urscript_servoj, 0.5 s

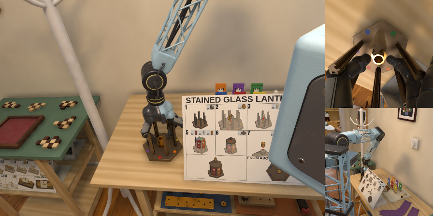R joints 25 87 32 90 95 -30 -14, 700 -1 64, 2 4 -100, -27 -96 -5, 35, tips 0 -31 176, 30 123 158, 0 28 179, -30 125 156. Torso joints 884. Camera 143 308 680, 69 -42 -60, -59 -79 -13
servoj([0.4406, 1.5251, 0.5617, 1.5633, 1.6513, -0.5255, -0.2390])
rq_move(196)
set_thumb([0.000, -0.031, 0.176])
set_index([0.030, 0.123, 0.158])
set_middle([0.000, 0.028, 0.179])
set_ring([-0.030, 0.125, 0.156])
set_torso([0.884])

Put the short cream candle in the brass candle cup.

servoj([0.4735, 1.4085, 0.6003, 1.6770, 1.6865, -0.5588, -0.2358])
set_index([0.030, 0.127, 0.154])
set_middle([0.000, 0.028, 0.178])
set_ring([-0.030, 0.125, 0.157])
